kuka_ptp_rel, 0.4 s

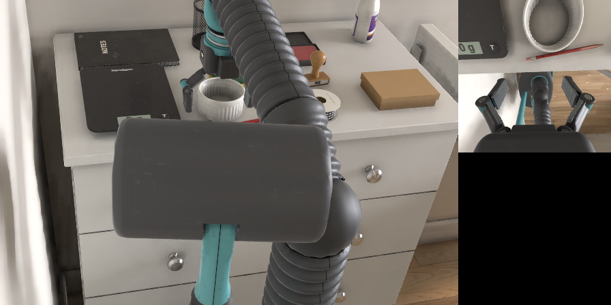R joints -5 -8 81 0 103 5, 409 31 951, 7 0 -100, 0 -100 0, 96. Torso joints 155. Camera -481 292 1569, 75 -24 -61, -25 -97 8

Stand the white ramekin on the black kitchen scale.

PTP_REL {A1 3.10, A2 4.37, A3 -4.48, A4 -0.06, A5 -3.23, A6 -3.19}
